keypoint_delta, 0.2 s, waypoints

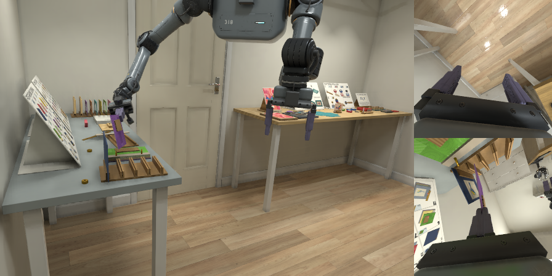R -334 232 1063, 22 24 -94, 96 -23 17, 1. L 229 170 718, 0 100 0, 95 0 -31, 94. Base. Camera 397, 2 27 96, 100 -6 0

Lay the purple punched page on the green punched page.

R516511516486484496476483491 L500500500 B500500500
